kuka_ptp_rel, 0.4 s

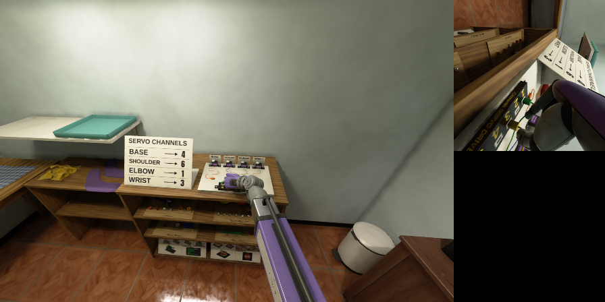R joints -24 91 57 36 -43 -113, 672 341 72, 79 9 -61, -18 98 -9, 5, tips 15 31 122, 15 65 123, 6 36 87, -8 31 78, -18 32 70. Torso joints 555. Base. Camera 42 196 705, 81 23 -55, 27 -96 0

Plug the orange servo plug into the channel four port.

PTP_REL {A1 -11.06, A2 1.79, A3 31.6, A4 -46.48, A5 4.68, A6 60.88}
GRIP(4.6)
